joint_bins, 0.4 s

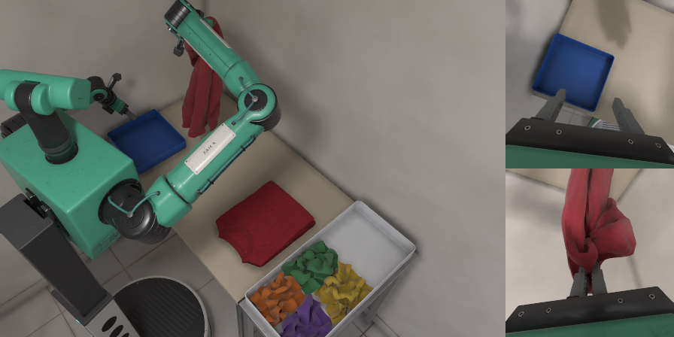R joints 115 15 -85 90 -104 76 -121, 663 70 739, 67 24 -70, -34 94 0, 8. L joints -3 50 0 129 43 -90 28, 479 395 322, 42 0 -91, -1 -100 0, 80. Torso joints 906. Base. Camera -180 -787 1543, 48 38 -79, 62 -79 0

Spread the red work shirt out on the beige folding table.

128 125 128 126 128 128 128 14 127 129 130 126 129 130 126 185 128 128 127 128
